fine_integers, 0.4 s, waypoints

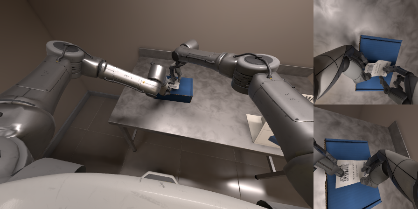R 761 -18 97, -23 -25 -94, 62 70 -34, 20, tips 15 32 134, 25 67 135, 7 69 135, -11 43 72. L 678 13 116, 66 -61 -44, 24 -39 89, 25, tips 15 -32 135, 27 -73 137, 7 -72 136, -11 -43 71. Base. Camera 129 12 677, 57 10 -82, 17 -99 0
76131,-1801,9672,-10569,-27849,4854,1981,1544,3178,13445,2530,6698,13452,659,6860,13462,-1091,4344,7150,67836,1274,11619,19523,7199,5955,2482,1543,-3174,13452,2669,-7327,13671,725,-7224,13614,-1059,-4323,7126,0,0,0

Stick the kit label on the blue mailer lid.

76094,-1952,9155,-10589,-27810,4950,2911,1529,3109,13390,2756,8106,13735,675,7302,13624,-1091,4340,7084,66338,1287,11613,19524,7233,5922,2090,1508,-3187,13449,2476,-6614,13465,725,-7124,13614,-1061,-4321,7078,-8,9,2
